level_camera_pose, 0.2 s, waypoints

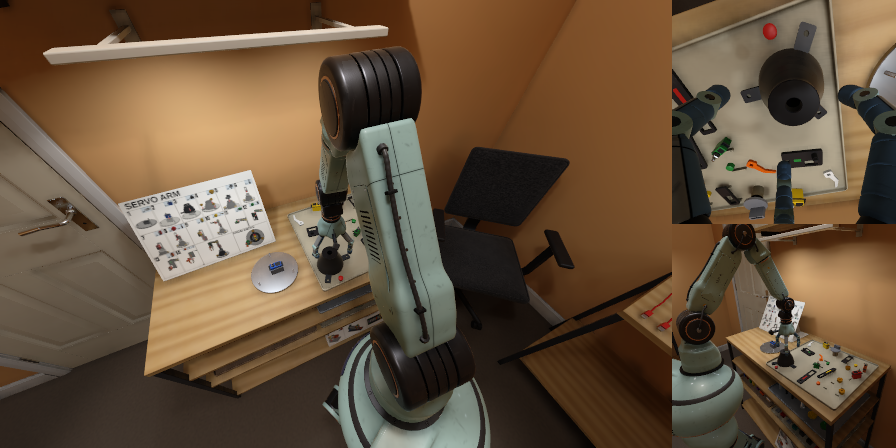R -14 649 480, 0 100 1, -94 0 35, 115, tips 0 -66 147, 57 33 147, -57 33 147. Base. Head -48 48. Camera 1553, 0 74 67, 100 0 0
R496662370500600501406500535115t500500500i500500500m500500500 B500500500 E500500

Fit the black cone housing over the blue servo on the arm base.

R495664368500600501403500523116
